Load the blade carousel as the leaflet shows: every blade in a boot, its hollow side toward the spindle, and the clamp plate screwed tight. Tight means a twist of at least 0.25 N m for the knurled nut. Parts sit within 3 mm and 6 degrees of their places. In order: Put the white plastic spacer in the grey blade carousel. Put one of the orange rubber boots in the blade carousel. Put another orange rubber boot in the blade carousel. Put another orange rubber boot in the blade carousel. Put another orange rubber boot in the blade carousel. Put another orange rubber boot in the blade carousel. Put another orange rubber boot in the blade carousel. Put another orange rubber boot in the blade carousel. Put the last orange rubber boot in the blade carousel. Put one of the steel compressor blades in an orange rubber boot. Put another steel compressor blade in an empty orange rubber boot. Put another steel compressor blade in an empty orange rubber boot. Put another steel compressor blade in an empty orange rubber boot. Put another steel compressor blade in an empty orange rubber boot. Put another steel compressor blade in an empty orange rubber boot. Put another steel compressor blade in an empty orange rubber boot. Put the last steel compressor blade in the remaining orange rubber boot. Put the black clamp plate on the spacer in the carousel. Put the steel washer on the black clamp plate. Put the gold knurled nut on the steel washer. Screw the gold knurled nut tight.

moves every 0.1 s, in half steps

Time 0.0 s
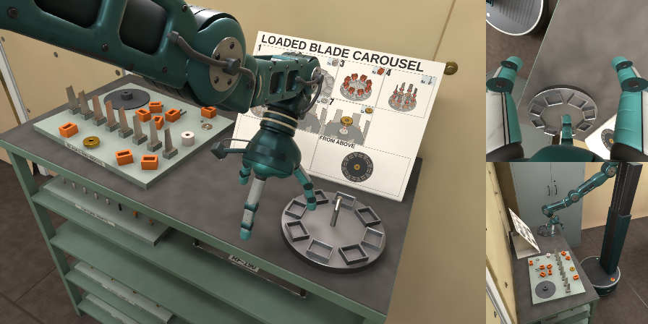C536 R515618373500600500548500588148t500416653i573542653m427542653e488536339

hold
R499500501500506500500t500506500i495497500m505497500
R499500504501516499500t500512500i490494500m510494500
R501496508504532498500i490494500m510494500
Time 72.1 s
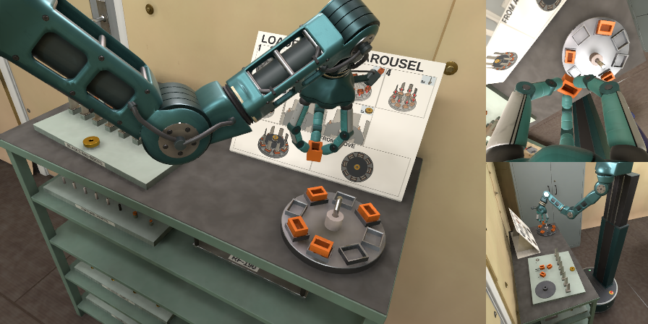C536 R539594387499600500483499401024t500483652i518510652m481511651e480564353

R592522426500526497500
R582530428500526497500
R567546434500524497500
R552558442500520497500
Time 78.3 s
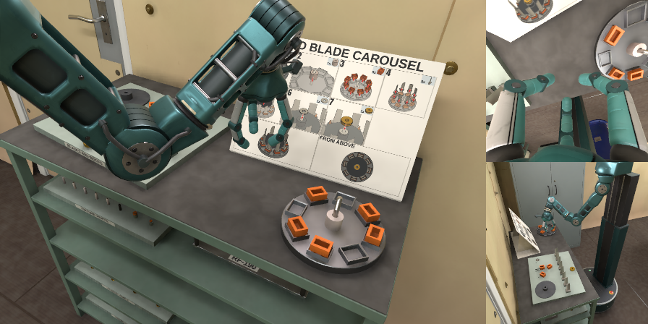C536 R507597401501600500522500402046t500468653i527515652m473516653e462575358

R406506591500466503500
R408508589501468501500
R408508592501468501500
R409510593501468501500
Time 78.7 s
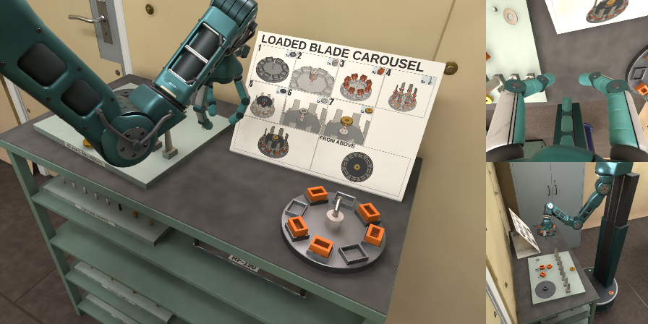C536 R487598420500600499545499411046t500468653i527515652m473516653e454576367

R414518592501468501500
R419526589501470501500
R422530583501472501500
R422532576501474501500
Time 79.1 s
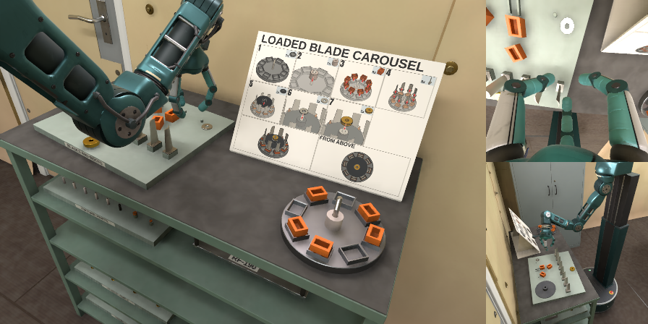C536 R468603439500600499564499424046t500468653i527515652m473516653e448574376

R425532567501476501500
R431532559501478501500
R439530548503480500500
R447530536503484500500
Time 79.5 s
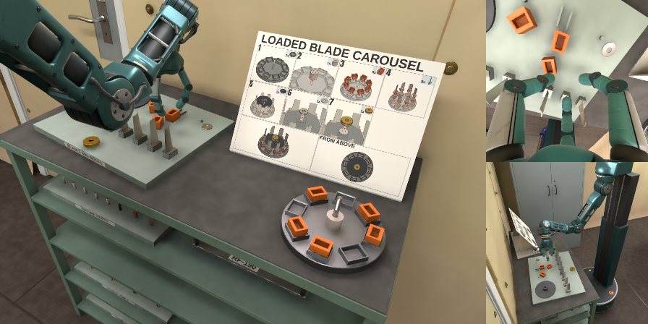C536 R455609451500600499575500434046t500468653i527515652m473516653e442572383

R456524528503488500500
R466520521500492500500
R482512511500496500500
R495504503501498501500
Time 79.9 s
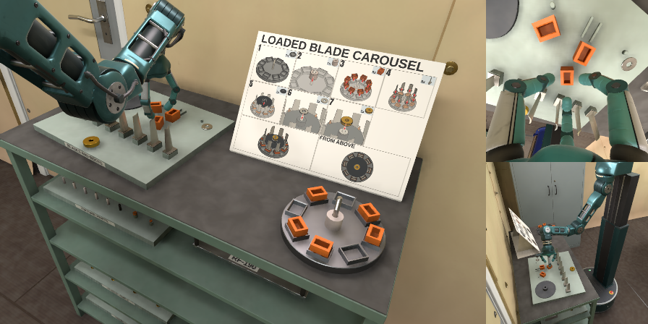C536 R446614457500600499581499441046t500468653i527515652m473516653e439571386

hold
hold
hold
R501508499
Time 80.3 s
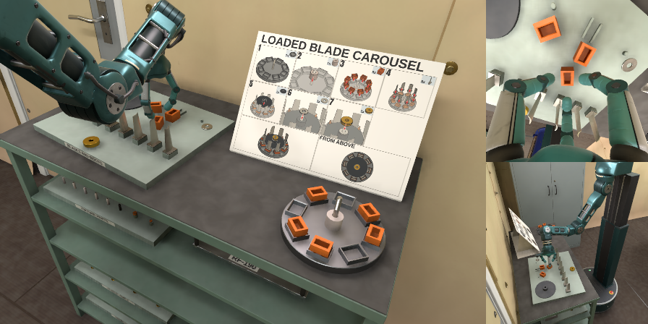C536 R446614457500600500581500441046t500468653i527515652m473516653e439571385

R501518496
R500528494
R500532497500502500500
R499528499
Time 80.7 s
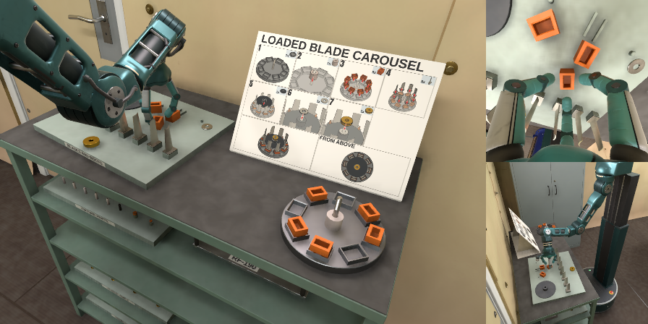C536 R446620456500600500581500441046t500468653i527515652m473516653e439572384

R499520501
R500510500
hold
hold
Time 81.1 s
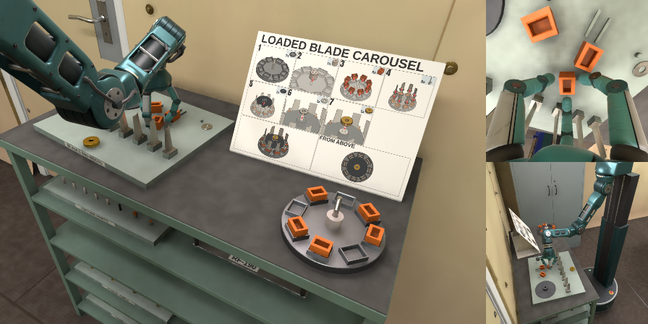C536 R446623456500600500580500440046t500468653i527515652m473516653e439572383

hold
Rt500506500i497498501m505497500
hold
Rt500506500i496498501
Rt500506500i495497500m505497500
